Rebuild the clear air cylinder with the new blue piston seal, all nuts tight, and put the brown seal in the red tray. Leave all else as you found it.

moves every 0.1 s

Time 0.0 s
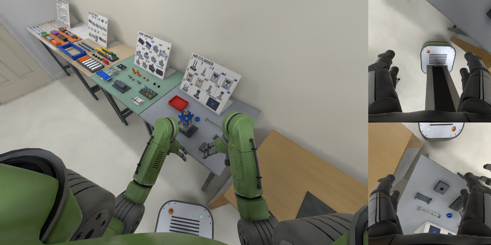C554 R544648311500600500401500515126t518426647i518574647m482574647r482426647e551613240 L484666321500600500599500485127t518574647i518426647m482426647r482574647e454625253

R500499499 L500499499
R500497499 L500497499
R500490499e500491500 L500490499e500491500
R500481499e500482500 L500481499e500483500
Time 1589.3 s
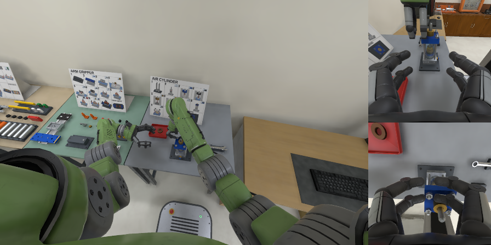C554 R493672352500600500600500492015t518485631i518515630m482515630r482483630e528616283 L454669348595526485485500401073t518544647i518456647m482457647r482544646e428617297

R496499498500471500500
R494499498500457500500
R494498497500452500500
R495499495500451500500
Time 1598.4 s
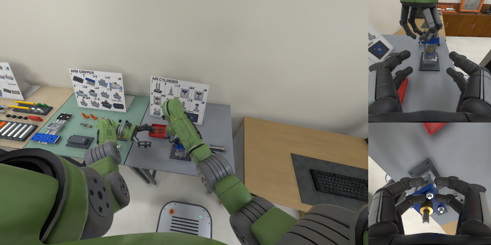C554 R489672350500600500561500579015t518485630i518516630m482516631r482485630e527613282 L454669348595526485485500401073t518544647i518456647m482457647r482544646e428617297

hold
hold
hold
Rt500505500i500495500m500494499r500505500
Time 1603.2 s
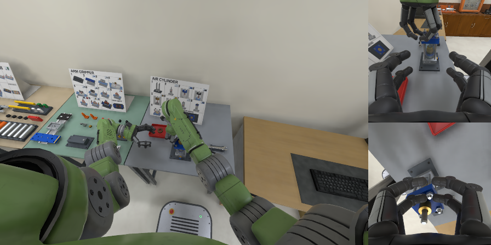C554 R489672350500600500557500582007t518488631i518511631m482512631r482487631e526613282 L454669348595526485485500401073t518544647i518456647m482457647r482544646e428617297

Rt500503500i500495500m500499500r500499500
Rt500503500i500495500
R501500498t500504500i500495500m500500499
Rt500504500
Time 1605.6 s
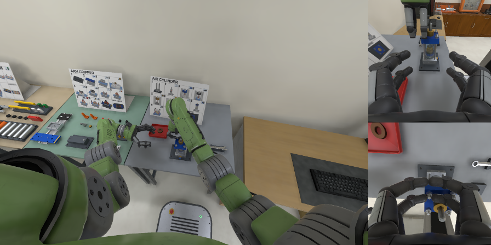C554 R493672351500600500600500492002t518490629i518507629m482511630r482487630e528616283 L454669348595526485485500401073t518544647i518456647m482457647r482544646e428617297

Rt500495501m500506500
Rm500503500
Rm500501500
R501499499500497500500
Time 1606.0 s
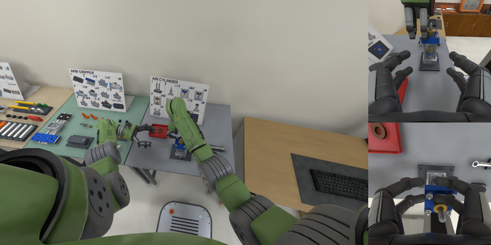C554 R493672351500600500600500492015t518485630i518515630m482515630r482484630e528616283 L454669348595526485485500401073t518544647i518456647m482457647r482544646e428617297

R498499498500481500500m500501501
R495499498500463500500
R494499497500453500500
R494499496500451500500
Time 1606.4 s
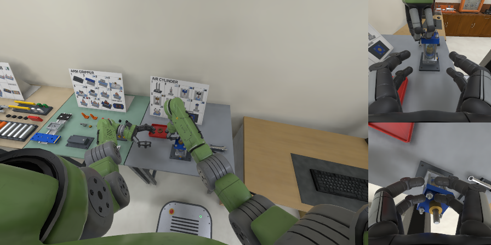C554 R491672351500600500594500535015t518484630i518516631m482516631r482484631e527614283 L454669348595526485485500401073t518544647i518456647m482457647r482544646e428617297

R495500494500451500500
R496499494500455501500
R498499496500471501500
hold
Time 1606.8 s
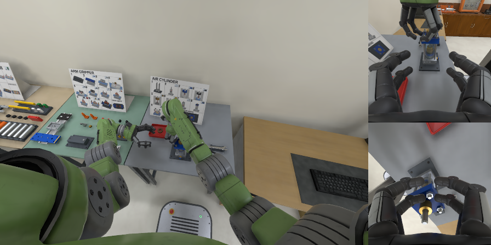C554 R489672350500600500560500580015t518485630i518516631m482516631r482484631e527613282 L454669348595526485485500401073t518544647i518456647m482457647r482544646e428617297

hold
R501499499500500500500
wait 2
Rt500503500i500497500m500497500r500503500
Rt500505500i500495500m500495500r500505500
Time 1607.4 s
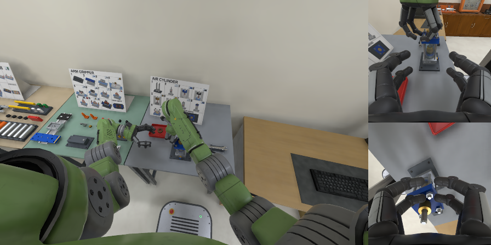C554 R489672350500600500557500582014t518485630i518515630m482516631r482485631e526613282 L454669348595526485485500401073t518544647i518456647m482457647r482544646e428617297

R500499498m500495500
Rt500504500i500495500m500495500r500505500
Rt500503500i500495500m500499500r500499500
Rt500503500i500495500r500499500
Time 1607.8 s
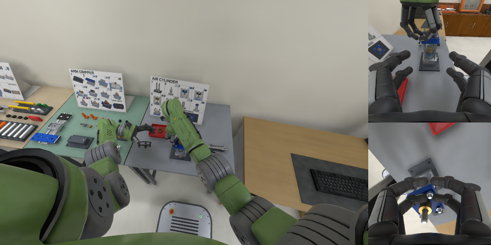C554 R488672350500600500557500582003t518491631i518509631m482512632r482488631e526613282 L454669348595526485485500401073t518544647i518456647m482457647r482544646e428617297

Rt500503500i500495500
Rt500504500
Rt500499500i500499500m500498499r500501500
Rt500502498i500495497m500493497r500506497
Ri500495496
Rt500503498i500494497m500493497r500506497
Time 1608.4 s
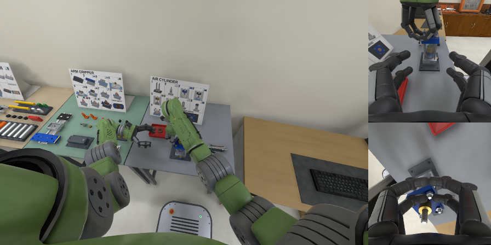C554 R488672350500600500557500582000t518493630i518505630m482512631r482488630e526613282 L453669348595526485485500401073t518544647i518456647m482457647r482544646e428617297

R502500499501503500500i500495497
R503500501501520500500
R505500503500537500500
R507500503500547500500t500503498i500495497m500492496r500507497
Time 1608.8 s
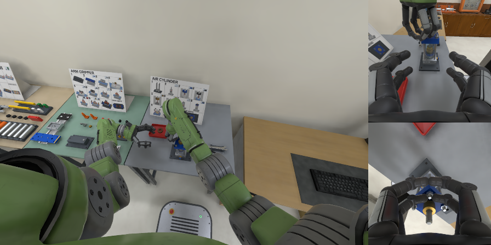C554 R489672351500600500576500565000t518493630i518505630m482512631r482488630e527613283 L454669348595526485485500401073t518544647i518456647m482457647r482544646e428617297

R508500502500548500500t500504497i500494496r500508496
R509500501500549500500i500493496m500491495r500509496
R509500500500546500500t500505497i500492495m500490494r500510495
R506500499501529500500m500489494
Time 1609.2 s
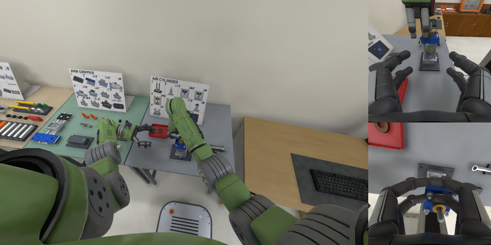C554 R493672351500600500600500496000t518493630i518504630m482511631r482488631e528616283 L454669348595526485485500401073t518544647i518456647m482457647r482544646e428617297

R503500499501511500500t500506497i500491495m500488494r500511494
Ri500490494m500488493r500512493
Rt500507496i500489493m500487492r500513493
hold
Rt500503497i500494495m500491494r500510494
Rt500496500i500504499m500498498r500502498
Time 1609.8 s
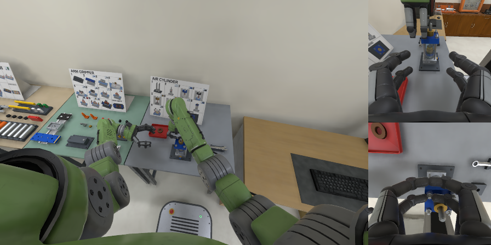C554 R493672352500600500600500492000t518493629i518505630m482511631r482488631e528616283 L454669348595526485485500401073t518544647i518456647m482457647r482544646e428617297

Rt500492501i500510501m500504500r500497500
R502500499500500500500t500492501i500511501m500505500
Rr500496501
R501499499m500502500
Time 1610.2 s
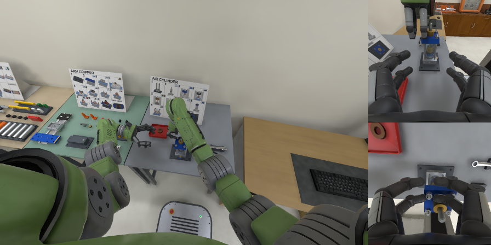C554 R493672351500600500600500492013t518485630i518514630m482514630r482485630e528616283 L454669348595526485485500401073t518544647i518456647m482457647r482544646e428617297

Rr500499500
R500499498500497500500m500502501
R498499498500480500500
R495499498500463500500
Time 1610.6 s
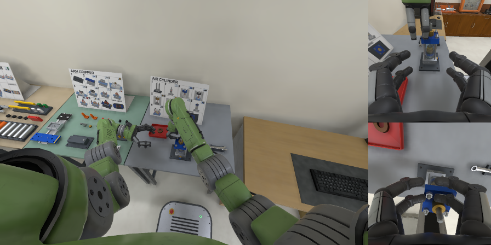C554 R492672351500600500599500510015t518484630i518516630m482516631r482484631e528616283 L454669348595526485485500401073t518544647i518456647m482457647r482544646e428617297

R494499497500453500500
R494498496500452501500
R495499495500452501500m500499500
R496499494501454500500
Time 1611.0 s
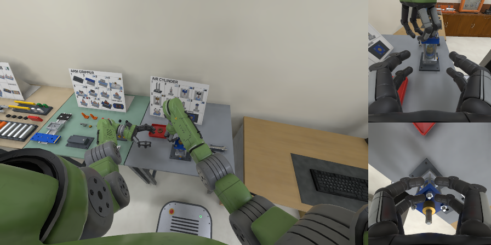C554 R489672350500600500571500571015t518484630i518516630m482516631r482484631e527613282 L454669348595526485485500401073t518544647i518456647m482457647r482544646e428617297

R498500495501470500500
hold
hold
hold
Rt500505500i500495500m500495500r500505500
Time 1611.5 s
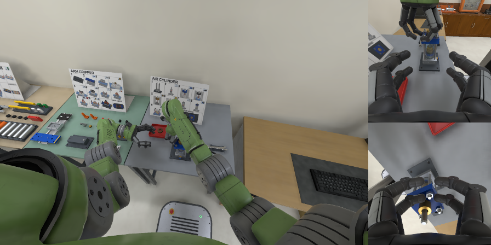C554 R489672350500600500557500582015t518484630i518516630m482515631r482484631e526613282 L454669348595526485485500401073t518544647i518456647m482457647r482544646e428617297

hold
Rm500495499r500505500
Rt500503500i500495500m500499499r500501500
Rt500503500i500495500r500500499
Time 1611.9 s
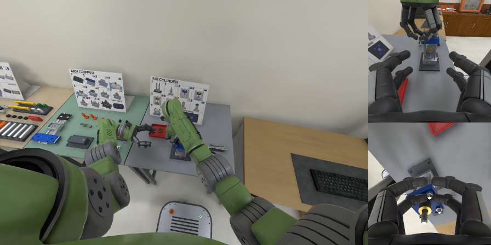C554 R489672350500600500557500582004t518490630i518510630m482512631r482487631e526613282 L454669348595526485485500401073t518544647i518456647m482457647r482544646e428617297

Rt500503500
Rt500504500i500495500
Rt500504500
Rt500501500i500499500
Rt500502498i500495497m500495498r500505498
Ri500495496
Rt500503498i500494497m500494498r500506498
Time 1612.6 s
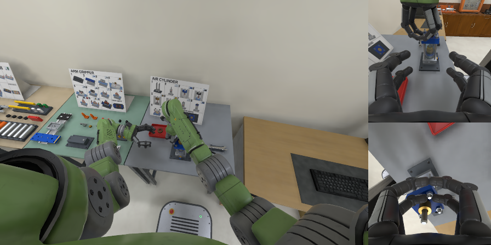C554 R489672350500600500557500582000t518493630i518505630m482512630r482488630e526613282 L454669348595526485485500401073t518544647i518456647m482457647r482544646e428617297

Ri500495497
hold
R502500500500510500500m500494497
R504500502500529500500
R506500503500543500500
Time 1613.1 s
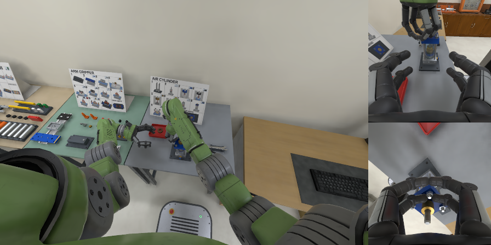C554 R489672350500600500571500571000t518493630i518505630m482512631r482488630e526613282 L454669348595526485485500401073t518544647i518456647m482457647r482544646e428617297

R507500503500548500500
R508500502500549500500
R509500501500549500500
R507500500501538500500t500503498i500495497r500506497
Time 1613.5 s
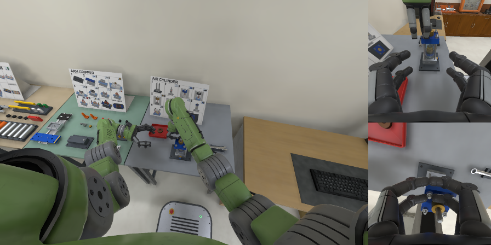C554 R492672351500600499600500509000t518493630i518505630m482511631r482488630e528615283 L454669348595526485485500401073t518544647i518456647m482457647r482544646e428617297

R504500499501519500500i500494497m500493497r500507497
Rt500504497i500493496m500492496r500508496
Ri500492495m500491495r500509495
Rt500505497i500492495m500490495r500510495
Rt500504498i500494496m500492496r500509496
R502500500500500500500t500499499i500500498m500497498r500504498
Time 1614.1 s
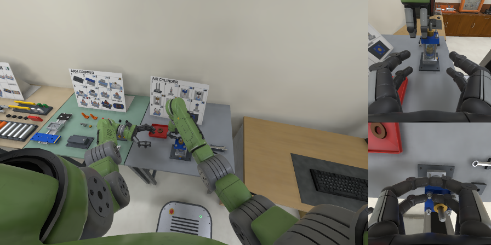C554 R493672351500600500600500492000t518493630i518505630m482511630r482488630e528616283 L454669348595526485485500401073t518544647i518456647m482457647r482544646e428617297

Rt500493500i500508500m500502499r500499499
Rt500491501i500510501m500504500r500497500
Rt500493501m500505500
R501499499i500505501r500497501
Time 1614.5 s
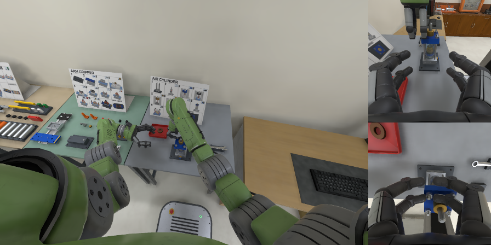C554 R493672352500600500600500492013t518485630i518514630m482514630r482485630e528616283 L454669348595526485485500401073t518544647i518456647m482457647r482544646e428617297

hold
Rm500502501r500499500
R499499498500489500500
R496499498500471500500r500501500
